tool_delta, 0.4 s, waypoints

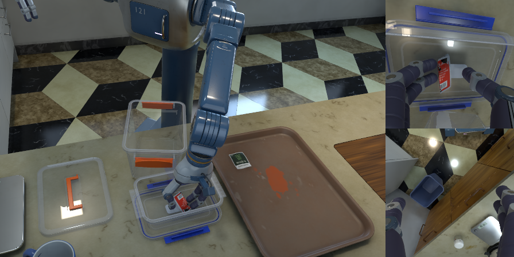R -475 407 931, 0 100 0, 91 0 -43, 126, tips 0 -75 146, 12 74 147, -12 74 147. L 32 690 517, -17 98 -8, -90 -19 -38, 36, tips 0 27 146, 12 -26 147, -12 -26 147. Camera 723, 5 65 76, 100 -8 0

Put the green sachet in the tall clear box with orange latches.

R500500500500500500500 L500502478500500500506t500503500i500497500m500497500
